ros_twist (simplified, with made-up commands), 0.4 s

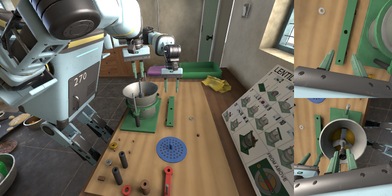R 385 2 1040, 0 0 -100, -94 -35 0, 20. L 532 109 903, 0 -26 -97, -100 0 -1, 48. Base. Camera 555 -554 1265, -21 83 -52, 98 20 -9

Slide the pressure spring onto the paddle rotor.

right_twist: {linear: {x: 0.001, y: 0.001, z: -0.018}, angular: {x: 0.00, y: 0.00, z: 0.00}}
right_gripper: {position: 0.000}
left_twist: {linear: {x: 0.000, y: 0.000, z: 0.000}, angular: {x: 0.00, y: 0.00, z: 0.00}}
left_gripper: {position: 0.048}
cmd_vel: {linear: {x: 0.000, y: 0.000}, angular: {z: 0.000}}
